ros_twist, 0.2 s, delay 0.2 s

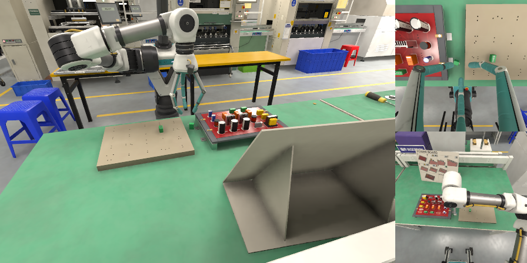R 556 -5 71, 0 0 -100, -54 -84 0, 44, tips 0 -28 200, 24 14 200, -25 14 200. Base. Camera 1229 -176 398, -81 26 -53, 30 95 0

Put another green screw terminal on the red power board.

twist: {linear: {x: 0.000, y: -0.004, z: -0.014}, angular: {x: 0.02, y: 0.02, z: 0.08}}
gripper: {position: 0.044}
thumb: {thumb_x: 0.000, thumb_y: 0.000, thumb_z: 0.000}
index: {index_x: 0.000, index_y: 0.000, index_z: 0.000}
middle: {middle_x: 0.000, middle_y: 0.000, middle_z: 0.000}
cmd_vel: {linear: {x: 0.000, y: 0.000}, angular: {z: 0.00}}
